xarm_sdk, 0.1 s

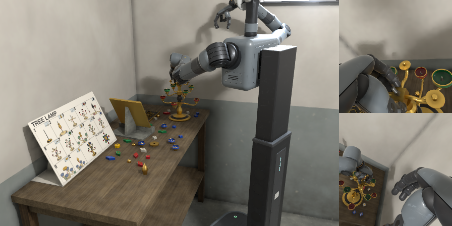R 422 -291 643, 0 1 -100, 99 16 1, 58, tips 17 10 123, 27 84 124, 6 84 124, -13 40 66. L 675 -146 264, -10 -18 -98, -90 44 1, 25, tips 17 -26 123, 25 -67 124, 6 -68 125, -14 -43 56. Base. Camera -783 1437 810, 66 -67 -34, -72 -69 -2
right.set_servo_cartesian([422.5, -290.8, 642.6, 179.6, -0.6, 99.1])
right.set_gripper_position(509)
right.move_thumb(17.0, 9.7, 123.4)
right.move_index(26.9, 83.5, 124.5)
right.move_middle(5.6, 84.0, 124.2)
right.move_ring(-13.1, 40.1, 66.2)
left.set_servo_cartesian([674.7, -146.0, 264.3, 179.5, -11.8, -116.0])
left.set_gripper_position(220)
left.move_thumb(17.2, -26.0, 123.1)
left.move_index(25.3, -66.8, 124.1)
left.move_middle(5.6, -68.1, 124.6)
left.move_ring(-13.6, -43.3, 56.3)
base.move(0.0, 0.0, 0.0)

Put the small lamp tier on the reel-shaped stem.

right.set_servo_cartesian([422.1, -290.7, 642.7, 179.6, -0.6, 99.1])
right.set_gripper_position(507)
right.move_thumb(16.9, 10.4, 123.4)
right.move_index(27.1, 83.0, 124.4)
right.move_middle(5.6, 84.1, 124.2)
right.move_ring(-13.2, 39.9, 65.8)
left.set_servo_cartesian([674.8, -146.1, 262.8, 179.6, -11.8, -116.0])
left.set_gripper_position(92)
left.move_thumb(19.7, -45.7, 117.2)
left.move_index(24.5, -58.2, 121.9)
left.move_middle(5.6, -57.4, 120.6)
left.move_ring(-13.5, -42.9, 56.6)
